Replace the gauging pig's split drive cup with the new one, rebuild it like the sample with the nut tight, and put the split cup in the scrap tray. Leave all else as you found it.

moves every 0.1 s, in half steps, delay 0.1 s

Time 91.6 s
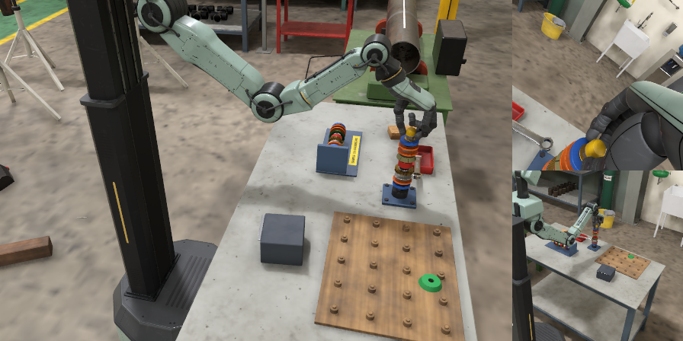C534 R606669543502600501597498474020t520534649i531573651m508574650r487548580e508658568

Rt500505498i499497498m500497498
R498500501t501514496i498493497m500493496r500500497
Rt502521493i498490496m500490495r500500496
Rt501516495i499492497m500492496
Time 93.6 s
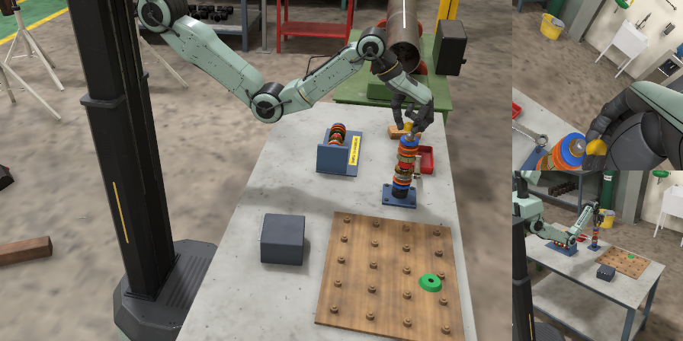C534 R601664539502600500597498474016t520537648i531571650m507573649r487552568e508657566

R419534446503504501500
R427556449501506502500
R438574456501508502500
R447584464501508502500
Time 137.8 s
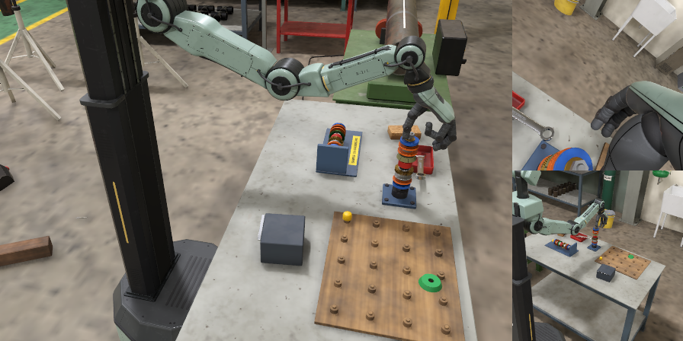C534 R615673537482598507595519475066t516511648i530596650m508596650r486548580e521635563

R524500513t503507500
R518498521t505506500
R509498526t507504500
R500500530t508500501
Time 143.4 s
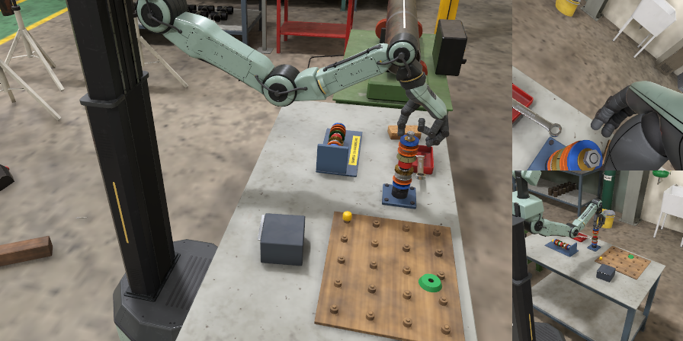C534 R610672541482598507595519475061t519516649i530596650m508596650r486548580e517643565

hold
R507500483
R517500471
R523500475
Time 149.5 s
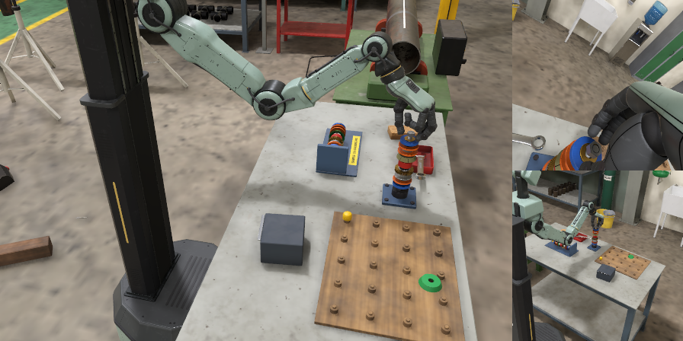C534 R607670543502600500584498446030t520530649i531580650m508580650r487548580e509658573

Rt500504500i500495500m500495500
Rt500505500i500495500m500495500
Ri500495500m500495500
Rt500505500i500495500m500495500
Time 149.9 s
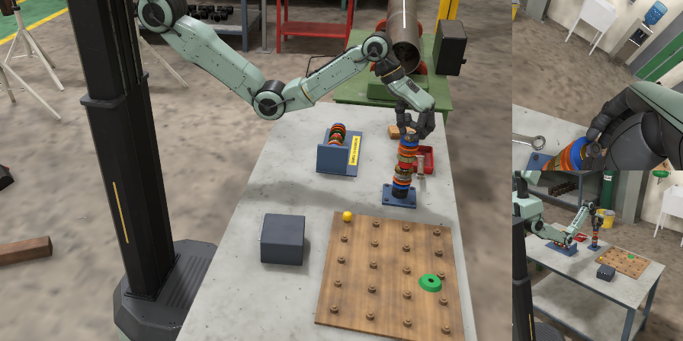C534 R607670543502600500584498446020t520535649i531574650m508575650r486548580e509658573

Rt499505500i500495500m500495500
Rt499500500m500499500
Rt500504499i499498499m500499499
Rt501508497i499497498m500497498r500500497
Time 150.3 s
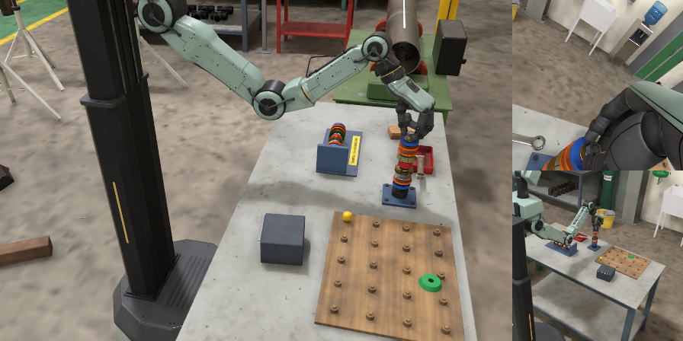C534 R607670543502600500584498446014t519537649i531570651m508571650r486548580e509658573

Rt501510497m499496498
Rt501510497i499495498m499495498r500500496
R500498500t501509498i499495499r500500497
R500490500r500500497
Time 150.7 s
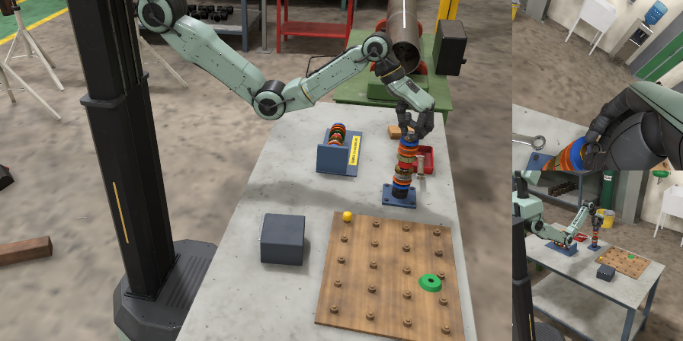C534 R607670543502600500584498446011t520540648i531570649m508570650r486548576e509658573

R500484500r500501497
R500482500r500501497
R500484500
R500488500r500501497
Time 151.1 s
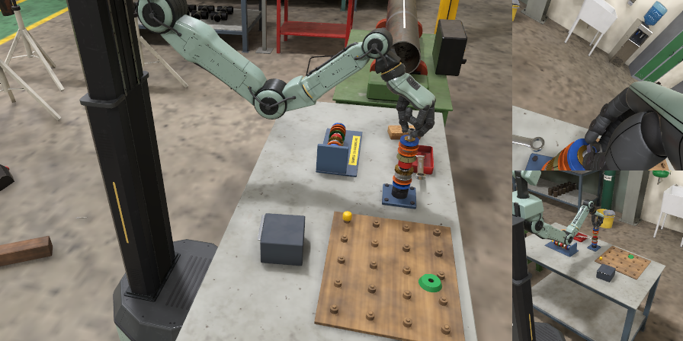C534 R607667543502600500584498446011t520540649i531570650m507570650r486549572e510657573

hold
Rr500501497
hold
R497498499r500501498
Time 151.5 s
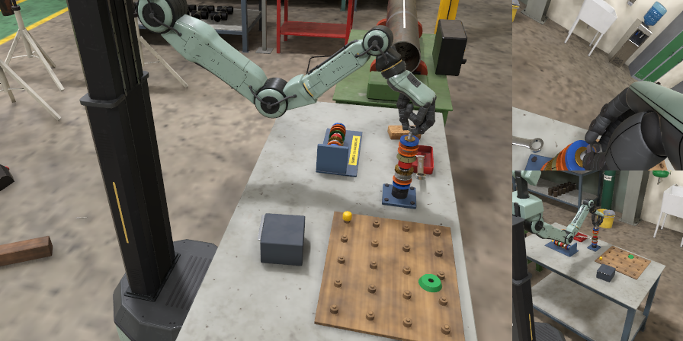C534 R607666543502600500584498446011t520540649i531570650m507570650r486551568e511656573

R492488488
R482482474
R463490449
R447506429
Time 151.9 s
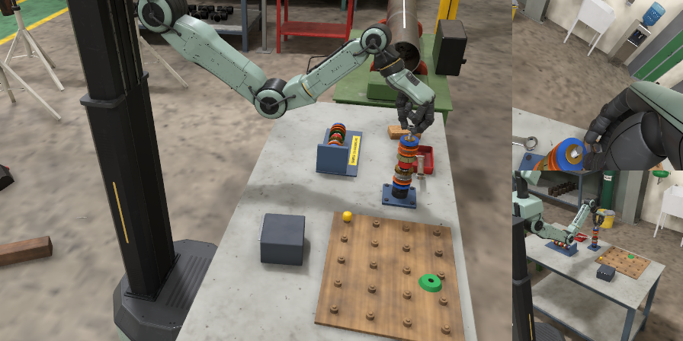C534 R604663539502600500584498446011t520540649i531570650m507570650r486551567e511656571

R446532426502498499500
R453556434500494500500
R462574448500492500500
R470586458501492502500
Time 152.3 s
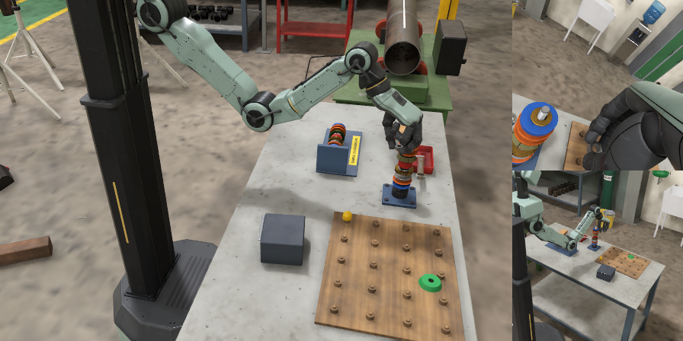C534 R593672523503600500586498448011t520540649i531570650m507570650r486551567e502663563

R474592463501490502500
R475594464500490500500
R473594465499490498500
R473592467499492498500
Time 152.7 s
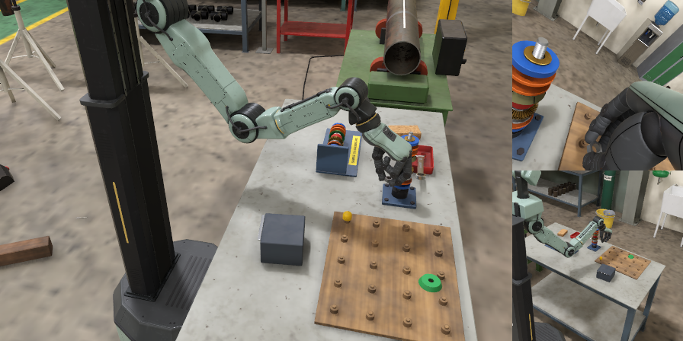C534 R587693515502600501589499455011t520540649i531570650m507570650r486551567e492671561

R479590469500492500500
R482586474500494500500
R484572480
R489552487499498498500
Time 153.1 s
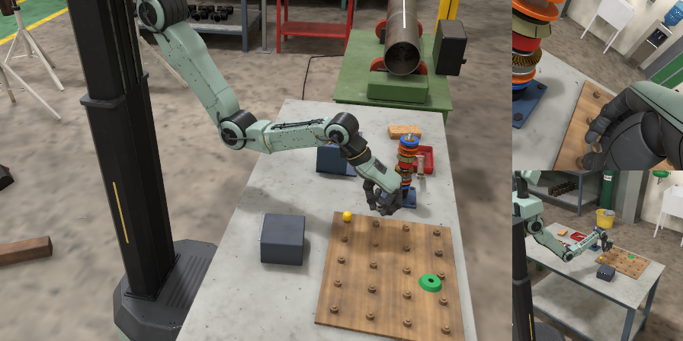C534 R582713508501600501592499460011t520540649i531570650m507570650r486551567e484676560

R495526493
R499508498
Rt500508498i499495498
hold
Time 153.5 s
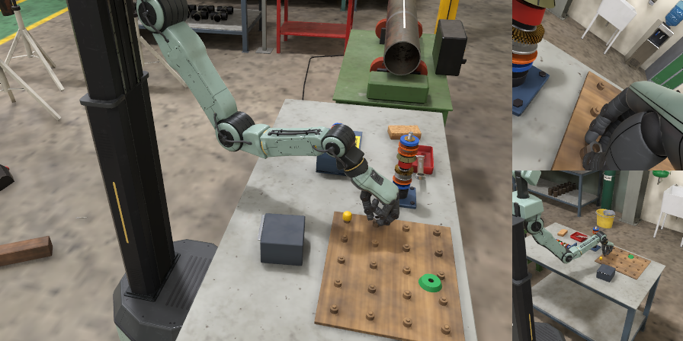C534 R581718507502600501592498461011t520540649i531570650m507570650r486551567e482678560

R501500502
R501508502501500497500
R501516502
R500514500501500497500
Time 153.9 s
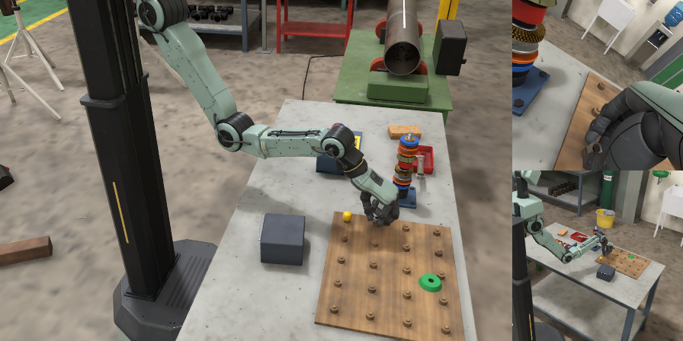C534 R581720507503600501592498461011t519540649i531569650m507570649r486551567e481678560

Rt501507498i499497499m500497499
Rt500502500i500499500m500499500
Rt500499500i500501500m500501500
hold
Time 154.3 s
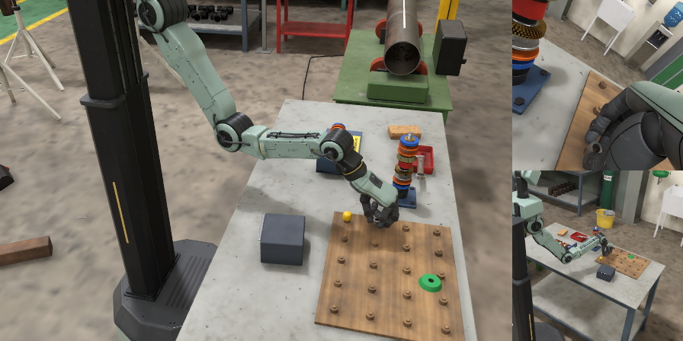C534 R581720507504600502592497461012t519539649i531570650m507570650r486551567e481678560

Rt500499500i500501500m500501500
Rt500499500i500501500m500501500
Rt500497500i500503500m500503500
Rt500493500i500509500m500508500r500499503
Rt500491500i499512500m500511500r500497507
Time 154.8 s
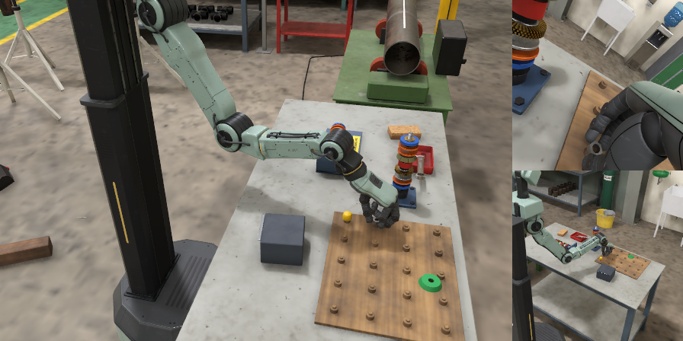C534 R581720507504600502592497461018t519536649i531573650m507573650r486551567e481678561

Rr501497508
Rm501505500r500498507
Ri500501500r500500505
Rr500500504
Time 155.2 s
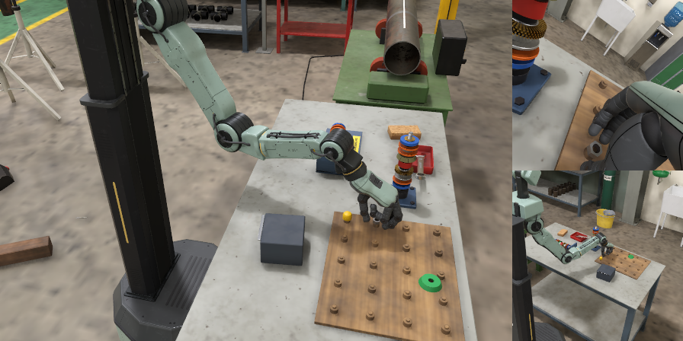C534 R581720507504600502592497461036t519529649i530584650m508584650r487548577e481679561

hold
Rr500500501
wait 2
R498476501
R501450502t500499500i500502500m500501500
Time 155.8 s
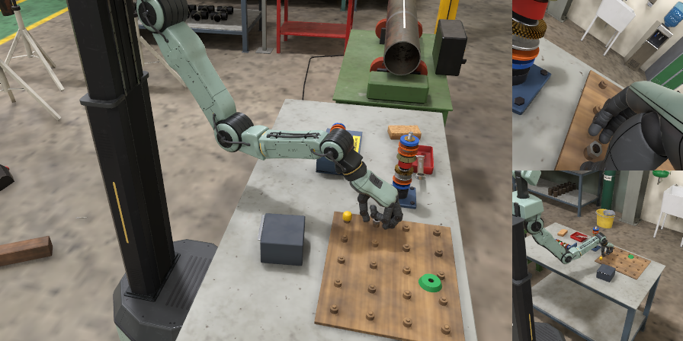C534 R581720507504600502592497461037t519528649i531584650m508584650r486548580e481678560

R505426509502498499500t500498500i500503500m500503500
R511412519504496499500t500499500i500501500m500501500
R518402526506494498500t500496500i500503500m500504500
R521402529506492500500t500499500i500501500m500501500
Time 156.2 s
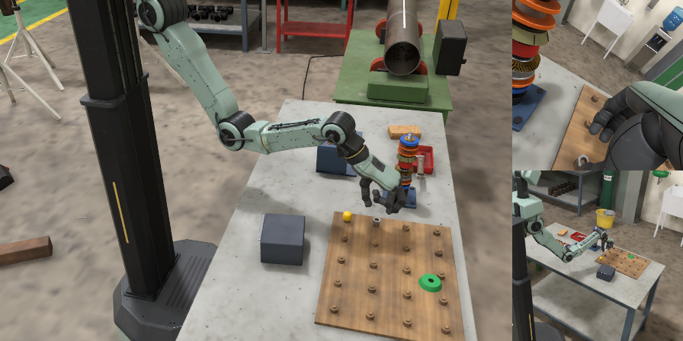C534 R582705509505600503592496462040t519527649i531586650m508586650r486548580e484676559

R523400530508490497500t500495500i500504500m500504500
R521400531508490497500t501499500i500501500m500501500
R522402532508492497500t501496500i500504500m500504500
R525408536506492498500t500499500i500501500m500501500
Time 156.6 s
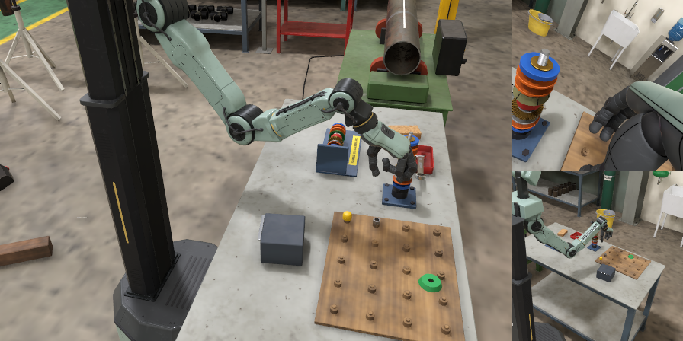C534 R588681517507599508595496469047t519523649i531589650m508589650r486548580e494667555

R533422546506492498500t500496500i500504500m500504500
R540438554506494498500t500499500i500501500m500501500
R545462562t500496500i500504500m500504500
R549484567t500493500i500506500m500506500
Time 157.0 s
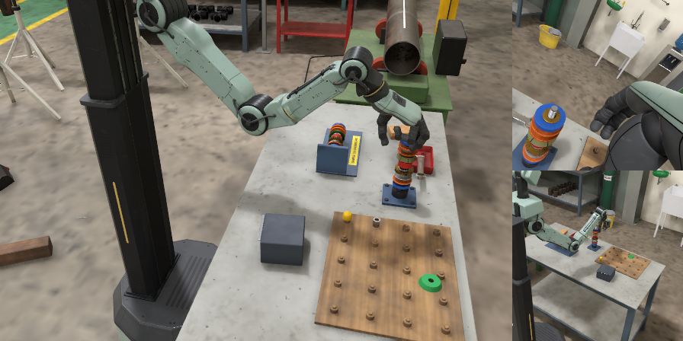C534 R594666526508599512596495473052t519521649i531592650m509592650r486548580e501661556

R549502567t500490500i500509500m500509500
R543514561
R526540537
R509560514
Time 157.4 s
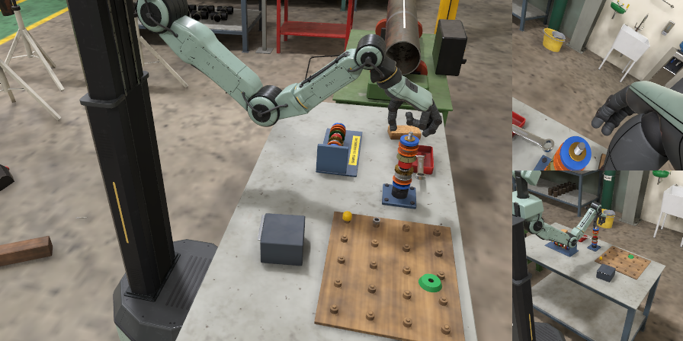C534 R606666542508599512596496473070t519511649i531601650m509601650r486548580e506659564

R498564501
R497554499
R500532500
hold
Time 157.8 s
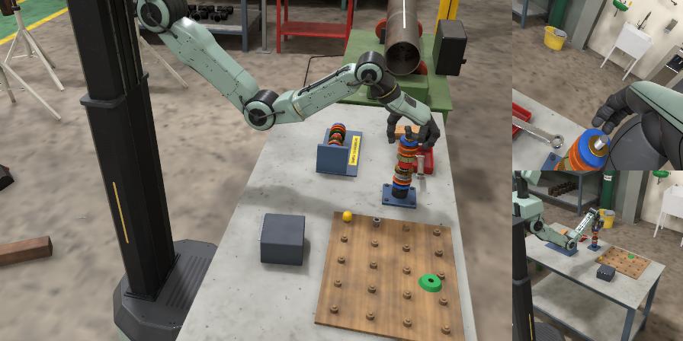C534 R606678542508599513596496473072t519511649i531601650m509601650r486548580e503663566

hold
hold
R499508498
R502516499
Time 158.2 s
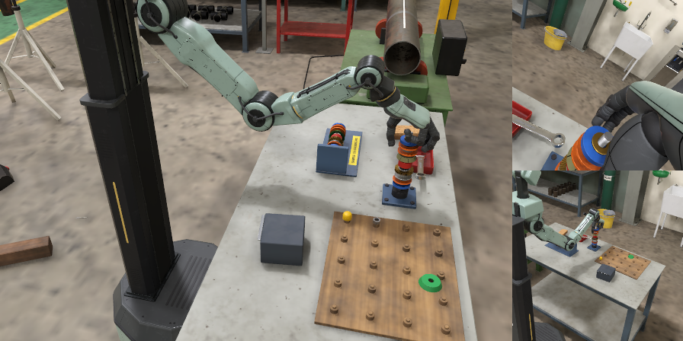C534 R606679543508599512596495473072t519511649i531601650m509601650r486548580e502664566

R502520499
R501518502
R500510500
R500502500
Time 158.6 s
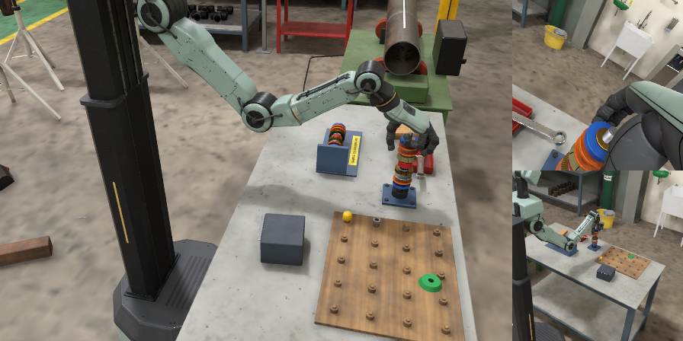C534 R606683543508599513596496473072t519511649i531601650m509601650r486548580e501665567

hold
hold
hold
R503502501t500503500i500498500m500498500
Rt500506500i500495500m500495500
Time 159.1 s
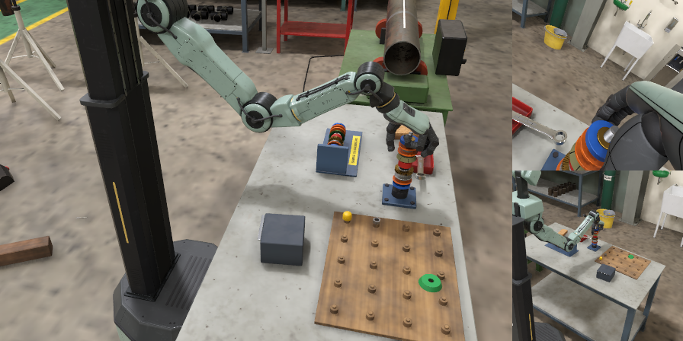C534 R606684543508599512596495473071t519511649i531601650m509601650r486548580e501665567

hold
Rt500505500i500495500m500495500
Rt500504500i500495500m500495500
Ri500495500m500495500
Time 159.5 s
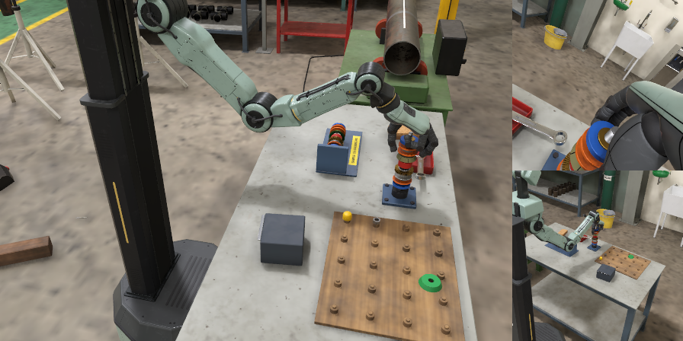C534 R607684543508599512596495473059t519517649i531595650m509596650r486548580e501665567

Rt500503500i500495500m500495500
Rt500504500i500495500m500495500
Rt500504500i500495500m500495500
Rt500499500i500495500m499500500
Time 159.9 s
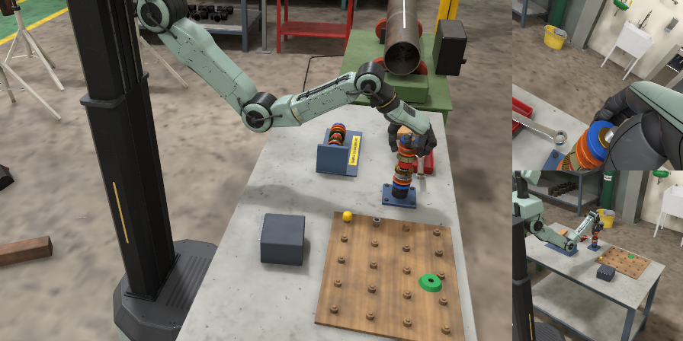C534 R607684543508599512596495473051t519519649i531589650m509590650r486548580e501665567

Rt500504499i500499499m500499499
Rt500508499i500498499m500497499r500501497
Rt501510499m500496499r500500496
Ri499496500
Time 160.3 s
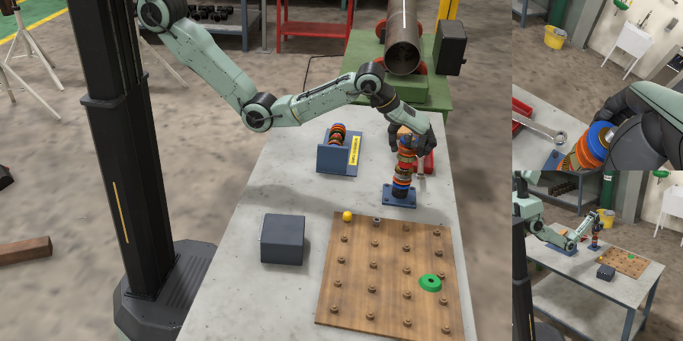C534 R607684543508599512596495473050t519520649i531589650m508590650r486549578e501665567

R500498500m500495499r500500497
R500494500r500500497
R500488500r500500497
R500486500m500496499r500501497
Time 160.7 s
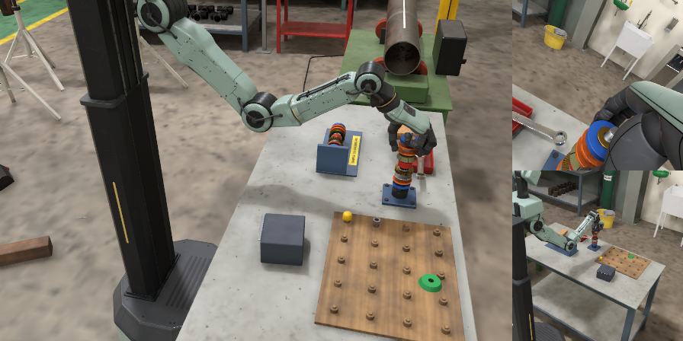C534 R607683543508599512596495473050t520520649i530588650m508589650r486548574e501665567

R500486500r500501497
R500490500
Rr500501497
hold
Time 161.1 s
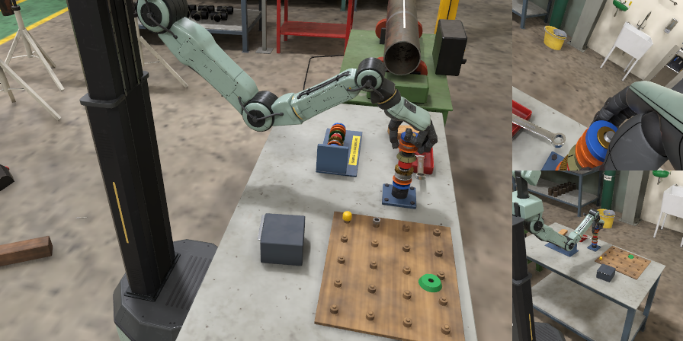C534 R607681543508599512596495473050t520520649i530588650m508589650r486550570e502664566

hold
R500484500r500502499
R500468500
R500458500
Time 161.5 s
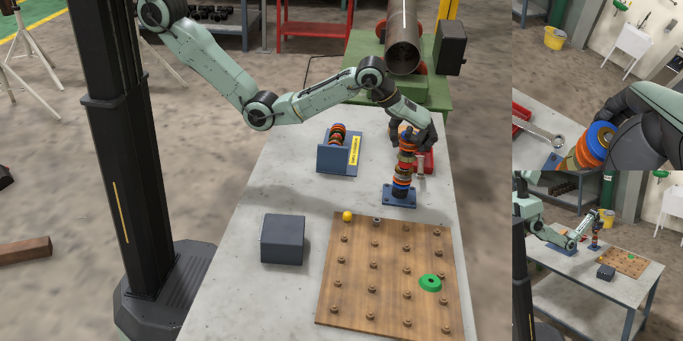C534 R607679543508599512596495473050t520520649i530588650m508589650r486551568e503664566

R498458501
R500458500
R500458500
R500458500
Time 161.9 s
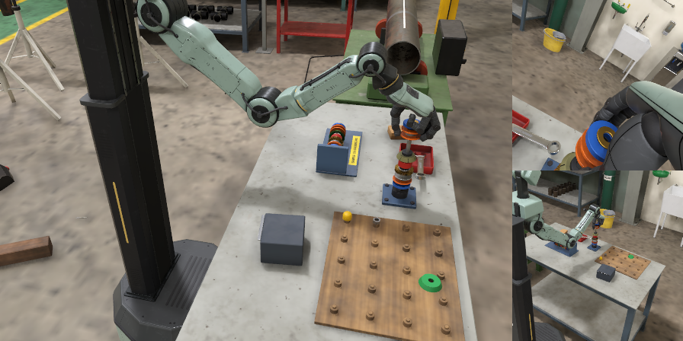C534 R607669543508599512596495473050t520520649i530588650m508589650r486552568e505660565

R497462497
R487478488
R476494474
R460504459
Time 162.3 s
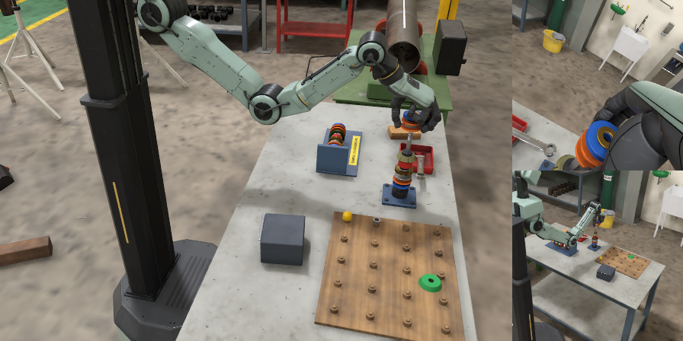C534 R605663541508599512596495473050t520520649i530588650m508589650r486552568e507657563

R445510445
R436522438501502502500
R435532436501504502500
R438546439500506500500
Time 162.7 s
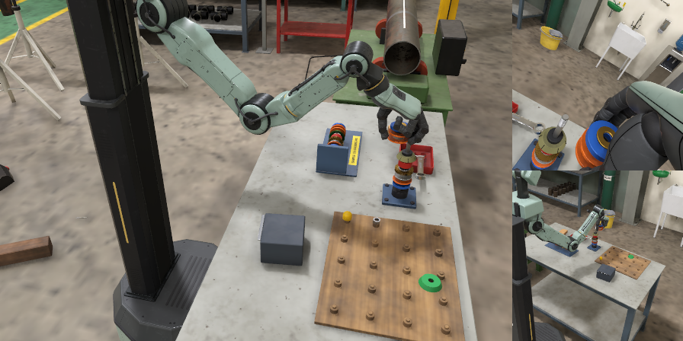C534 R591668527508599512596495472050t520520649i530588650m508589650r486552568e498664557

R443556442500508500500
R447562447501510502500
R448564448501510502500
R448566450500510500500
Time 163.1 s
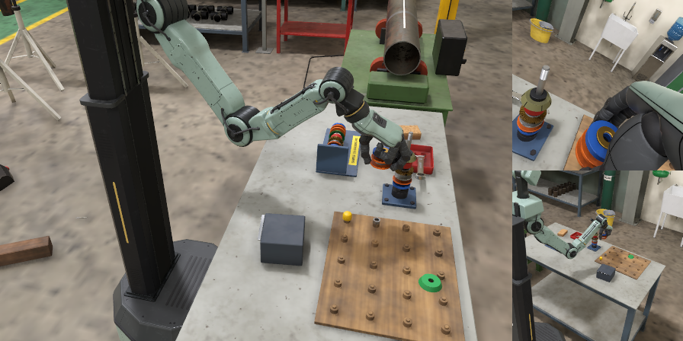C534 R580679516509599512594496466050t520520649i530588650m508589650r486552568e489670555

R448566448500512500500
R448568450498512501500
R450568450498510501500
R451568452500510500500
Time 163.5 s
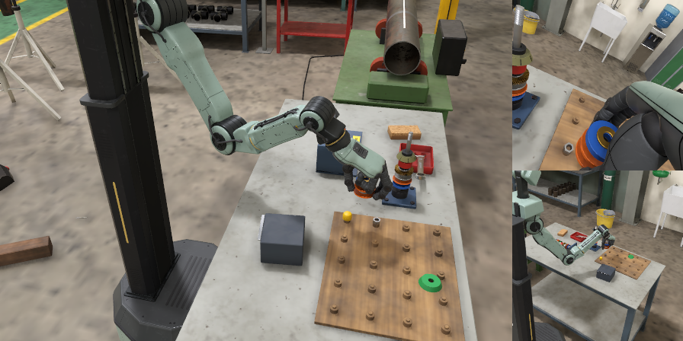C534 R568695505510599511591496458050t520520649i530588650m508589650r486552568e478678555

R452568453500510500500
R459570462500508500500
R468566469498504501500
R480554479498502501500
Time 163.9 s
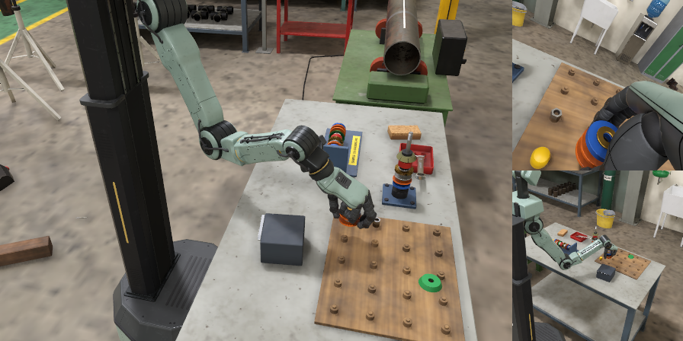C534 R559710495511599511588496452050t520520649i530588650m508589650r486552568e470682556

R490538489
R497522497
hold
hold
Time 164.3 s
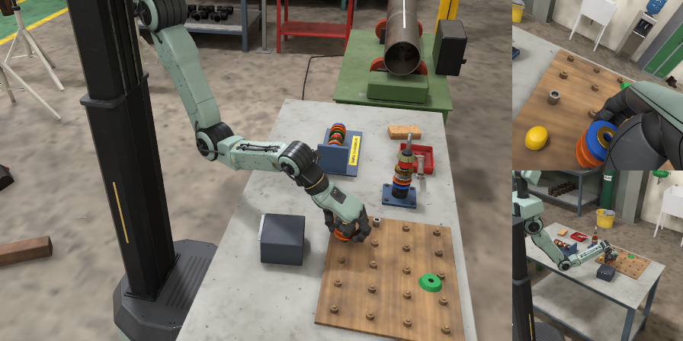C534 R557718492511599511588496452049t520520649i530588650m508589650r486552568e467684556

hold
R499504498502502499500
R499512498503502497500
R499514498
R500512500
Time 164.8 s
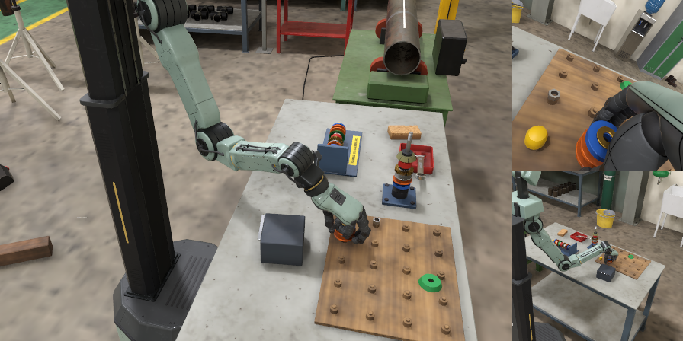C534 R557719492512599511587495451049t520520649i530588650m508589650r486552568e466684557

R500506500
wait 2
R500502500t500504500i500498500m500498500
Rt499500500i500499500m500499500
Rt500499500i500501500m500501500
hold
Rt500499500i500502500m500501500
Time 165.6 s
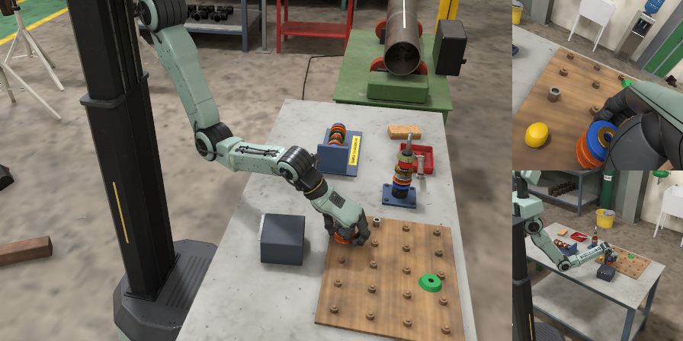C534 R557720492512599512587495451051t519519649i531589650m508590650r486552568e466684557

Rt500499500m500502500
Rt500495500i500505500m500505500r500500501
Rt500493500i500509500m500508500r500498505
Rt500492500i500510500m500509500r500499506
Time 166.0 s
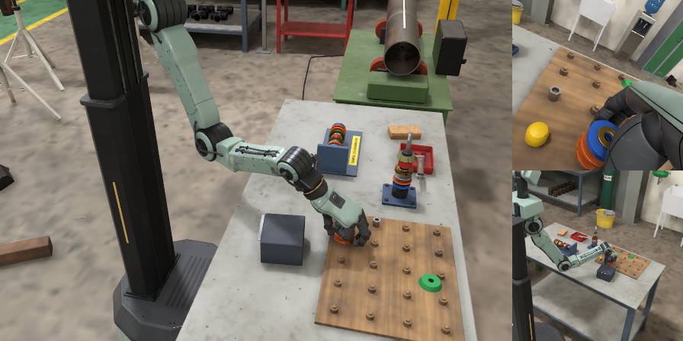C534 R557721492512599512587495451062t519515649i531595650m508596650r486551569e466684557

Rt500496500r500499506
Rr500499506
Rr500498505
Rr500498504
